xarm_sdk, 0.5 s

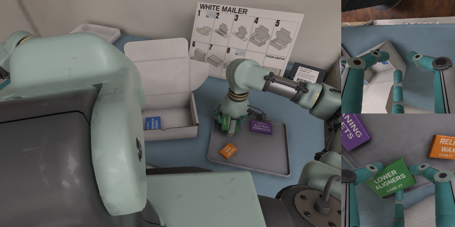R 450 -239 890, 0 0 -100, -29 96 0, 55, tips 0 -38 146, 25 15 145, -31 21 146. L 429 214 1025, 0 -31 -95, -1 95 -31, 37, tips 0 27 147, 23 -13 146, -23 -13 147. Base. Camera -13 -47 1511, 65 3 -76, -3 -100 -6
right.set_servo_cartesian([450.3, -238.7, 890.3, 179.8, -0.1, -163.2])
right.set_gripper_position(326)
right.move_thumb(0.0, -38.4, 146.0)
right.move_index(25.3, 15.2, 144.5)
right.move_middle(-31.4, 21.4, 145.5)
left.set_servo_cartesian([428.7, 213.9, 1024.6, -162.2, -0.2, -179.4])
left.set_gripper_position(224)
left.move_thumb(0.0, 27.0, 146.7)
left.move_index(23.3, -13.3, 146.4)
left.move_middle(-22.7, -13.3, 146.5)
base.move(0.0, 0.0, 0.0)

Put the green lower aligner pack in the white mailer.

right.set_servo_cartesian([454.9, -165.9, 995.9, 179.9, 0.2, -153.2])
right.set_gripper_position(236)
right.move_thumb(0.0, -24.4, 142.0)
right.move_index(20.1, 11.5, 142.9)
right.move_middle(-18.9, 0.7, 139.6)
left.set_servo_cartesian([428.5, 214.2, 1024.5, -162.2, -0.2, -179.4])
left.set_gripper_position(226)
left.move_thumb(0.0, 27.2, 146.7)
left.move_index(23.4, -13.4, 146.8)
left.move_middle(-22.9, -13.5, 146.9)
base.move(0.0, -0.1, 0.0)
